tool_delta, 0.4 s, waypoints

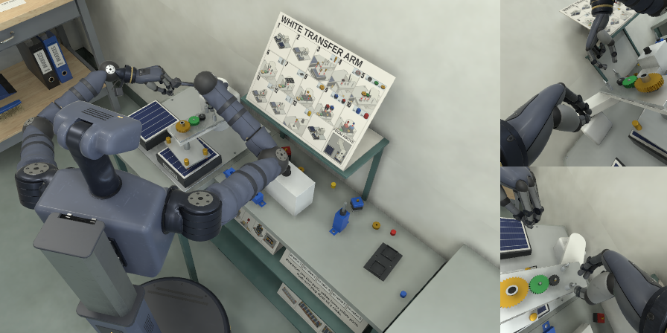R -149 1089 1152, 0 100 3, 14 -3 99, 21, tips 15 29 124, 23 65 126, 7 65 125, -10 41 62, -22 40 56. L -314 1114 1247, 51 86 9, -85 52 -14, 0, tips 15 -41 124, 23 -50 125, 7 -50 125, -10 -41 61, -22 -40 55. Base. Camera 2101, -1 78 62, 100 2 0

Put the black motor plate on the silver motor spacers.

R500500496500500500500t500500500i500501500m500500500r500500504l501500503 L500500500t500496499i499502499m500502499r500500501l500500500 B500500500
